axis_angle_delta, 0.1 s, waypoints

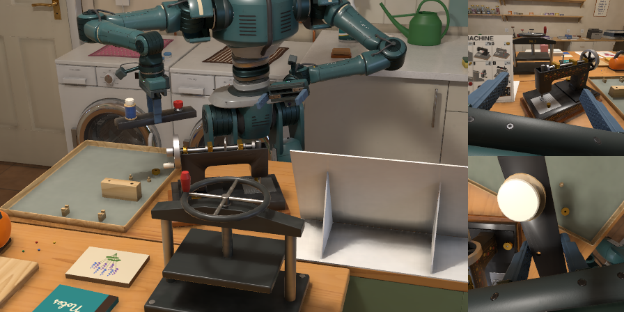R 349 -422 217, 0 -1 -100, -100 -10 0, 44. L 414 -72 229, 76 -64 -6, -64 -74 -21, 110. Base. Camera 2088 -742 888, -87 27 -42, 31 95 -3

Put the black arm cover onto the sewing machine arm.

right position: 4.7 5.2 2.2; rotation: 0.22 -0.06 -0.97 2.3; gripper: 3.4
left position: 0.1 0.1 0.0; rotation: -0.82 0.47 -0.34 0.4
base: 0.0 0.0 0.0
